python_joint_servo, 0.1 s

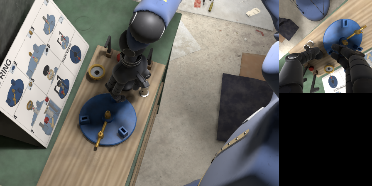R joints 121 17 -105 128 -67 20 131, 522 52 120, 1 1 -100, 33 94 1, 35, tips 0 -30 177, 15 28 178, -15 28 178. Torso joints 582. Camera 103 640 1428, 26 -40 -88, -78 -62 6
arm.servo_j([2.119, 0.289, -1.825, 2.234, -1.168, 0.344, 2.288])
arm.gripper.move(0.035)
arm.move_thumb(0.000, -0.030, 0.177)
arm.move_index(0.015, 0.028, 0.178)
arm.move_middle(-0.015, 0.028, 0.178)
torso.move(0.582)

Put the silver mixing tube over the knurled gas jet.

arm.servo_j([2.131, 0.372, -1.842, 2.310, -1.177, 0.343, 2.271])
arm.move_middle(-0.015, 0.029, 0.178)
